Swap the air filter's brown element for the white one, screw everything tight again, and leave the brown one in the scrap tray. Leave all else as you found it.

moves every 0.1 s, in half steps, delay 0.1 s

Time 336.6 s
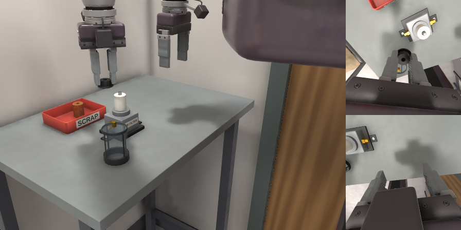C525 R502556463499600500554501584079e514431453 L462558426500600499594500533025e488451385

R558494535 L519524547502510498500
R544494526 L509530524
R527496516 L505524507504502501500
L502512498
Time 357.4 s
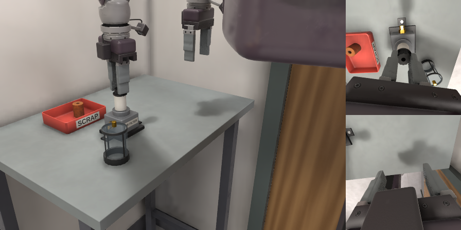C525 R517555473500600500554500584079e525429460 L466568437500600500565500424025e492466390

L503498497500548500500
L500498498500590500500
L500498498500608500500
L500498498500614500500
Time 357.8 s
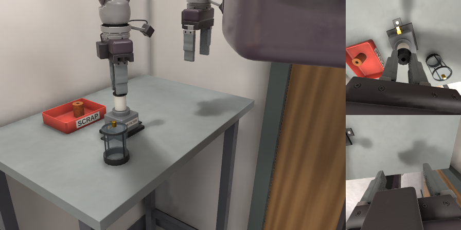C525 R517555473500600500554500584079e525429460 L466568437500600500536500407025e492466390

L501498496500616500500
L501498496500614500500
L501498496498616500500
L501498496498616500500
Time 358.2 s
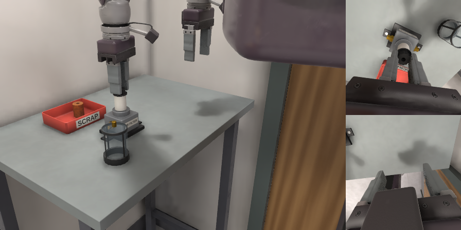C525 R517555473500600500554500584079e525429460 L466568438500600500454500411025e492466390

L501498496500614500500
L501498496500614500500
L501498496500616500500
L501498496500614500500
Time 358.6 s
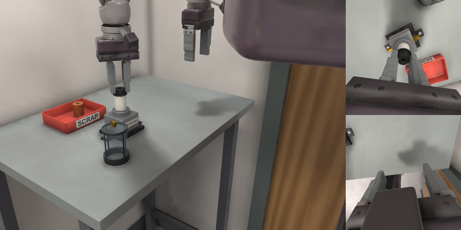C525 R517555473500600500554500584079e525429460 L466568438500600500403500477025e492466390

L501498496500614500500
L501498496500614500500
L501498496500614500500
L501498496500616500500
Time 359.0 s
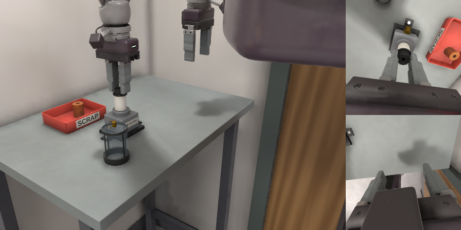C525 R517555473500600500554500584079e525429460 L467568438500600500418500557025e492466390

L499498496500616500500
L499498496500608500500
L499498496500578500500
L498498498500548500500
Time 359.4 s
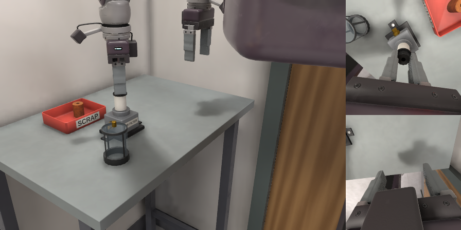C525 R517555473500600500554500584079e525429460 L467568438500600500488500599025e492466390

L498498498500532500500
L498498498500528500500
L498498498500528500500
L498498498500528500500
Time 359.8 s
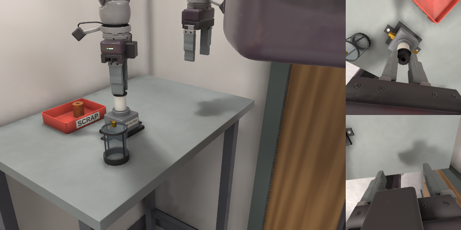C525 R517555473500600500554500584079e525429460 L467568437500600500517500598025e492466390

L498498498500522500500
L498498498500514500500
L500498498500498500500
hold
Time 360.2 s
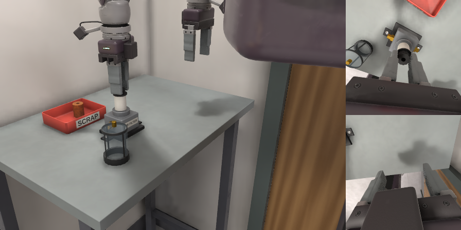C525 R517555473500600500554500584079e525429460 L467568437500600500532500595025e492466390

hold
hold
hold
L500498498500498500540
L500498498500498500540
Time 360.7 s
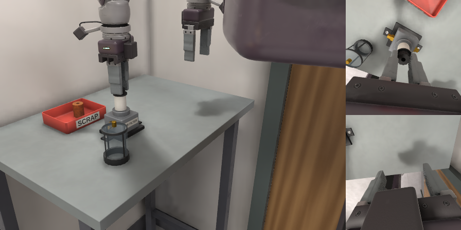C525 R517555473500600500554500584079e525429460 L467568437501600500530500595025e492466390

L501498496500498500537
hold
L503498497
hold
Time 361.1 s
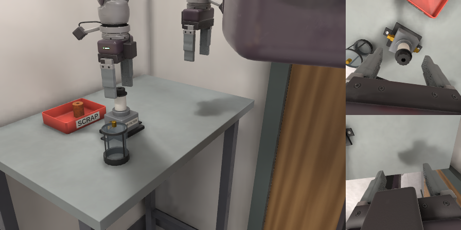C525 R517555473500600500554500584079e525429460 L466568437501600500529500596082e491466390

L502494498500496502500
L500476498500468502500
L502458492500436500500
L504458474502410500500
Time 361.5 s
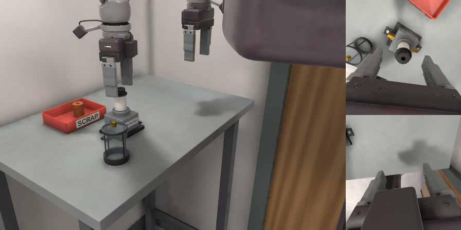C525 R517555473500600500554500584079e525429460 L466566438500600500520500598082e492465390

L504466454500394500500
L506484426500390500500
L509498404498388500500
L510504396498390500500
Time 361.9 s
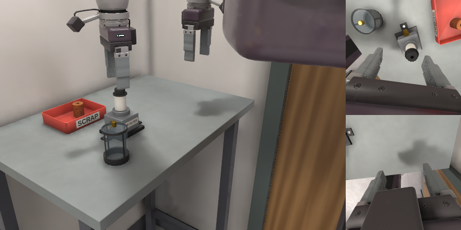C525 R517555473500600500554500584079e525429460 L467560429500600501449499586082e491453386

L510506398498388500500
L509514412498386500500
L507522432498386500500
L503528458498388500500
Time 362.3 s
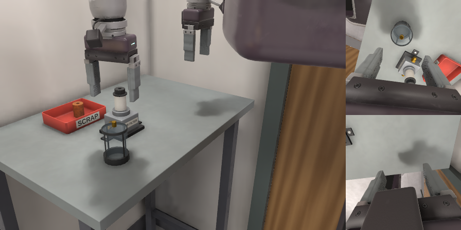C525 R517555473500600500554500584079e525429461 L468562408500600501402500520082e489445379

L502528480500396500500
L502518492500436500500
L501506496500476500500
hold
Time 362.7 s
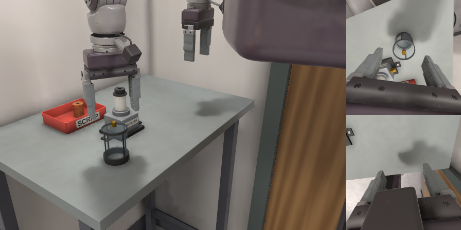C525 R517555473500600500554500584079e525429461 L468568403500600500412500453082e487448378

L503498497
L503502497
L500522498
L498544498
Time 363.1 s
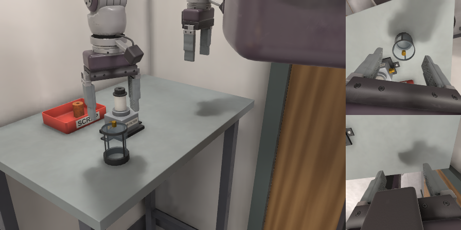C525 R517555473500600500554500584079e525429461 L469568403500600500413500451082e487448378

L500558498
L500562498
L500554498
L500540498
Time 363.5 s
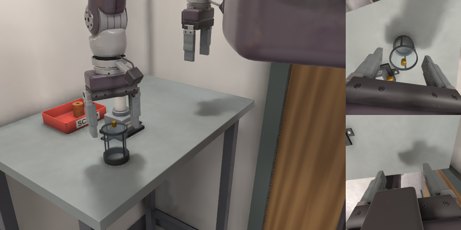C525 R517555473500600500554500584079e525429461 L468580403500600500413500451082e485459380

L503520497
hold
hold
hold
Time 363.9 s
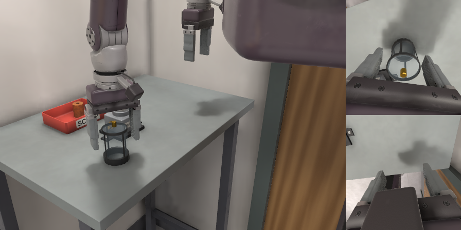C525 R517555473500600500554500584079e525429461 L468585403500600500413500451082e485464381

L500500498500500500460
L500500498500500500460
L500498498500500500460
L502498498500500500460
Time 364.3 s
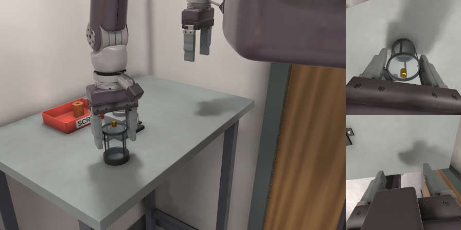C525 R517555473500600500554500584079e525429461 L468586403500600500413500451054e485464381

L502494498500500500490
L501478496500492500490
L501456496500476500490
L500432498500442500500
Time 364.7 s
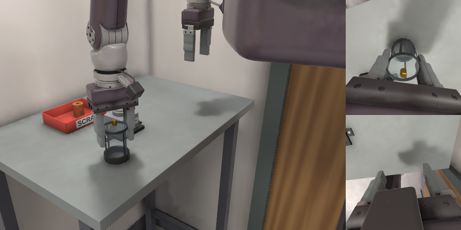C525 R517555473500600500554500584079e525429461 L468584403500600500414500450054e485462381

L502412498500412500500
L502400500500396500500
L501398504498392500500
L500408520498392500500
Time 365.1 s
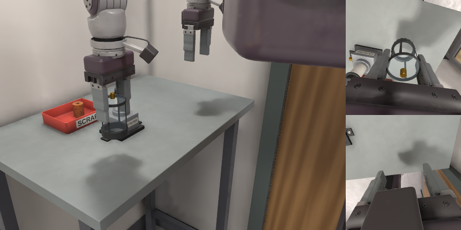C525 R517555473500600500554500584079e525429461 L468566403499600501455501411054e487447378

L497424540500394500500
L495452569500392500500
L494474593500390500500
L496490595500392500500
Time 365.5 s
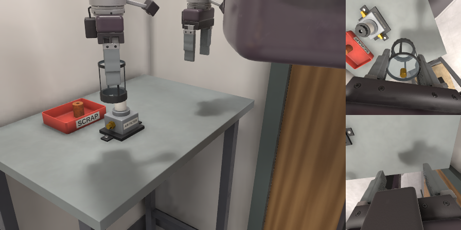C525 R517555473500600500554500584079e525429461 L468551412500600500533500406054e491438377

L495496589502394500500
L496500577503392503500
L497504561503392503500
L498512538502392502500
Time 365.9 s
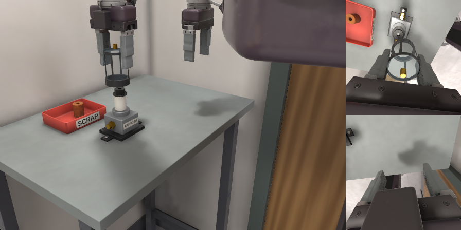C525 R517555473500600500554500584079e525429460 L467550431500600499591499458054e493447386

L500520520502400502500
L501516506502438502500
L502506500502476500500
hold
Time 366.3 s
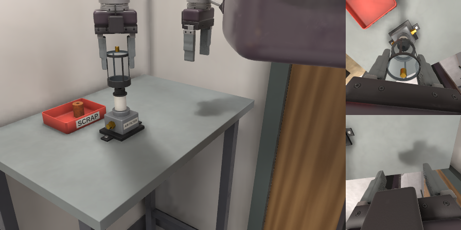C525 R517555473500600500554500584079e525429460 L466553438500600500597500523054e493454389

hold
L501516496
L501538496
L501554496
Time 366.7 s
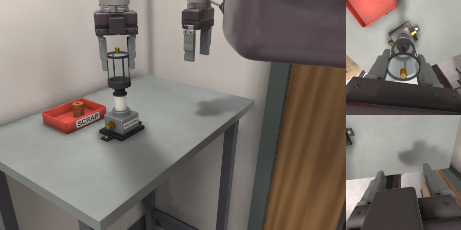C525 R517555473500600500554500584079e525429460 L467555438500600500597500525054e493455389

L500554498
L500546498
L500534498
L500516498
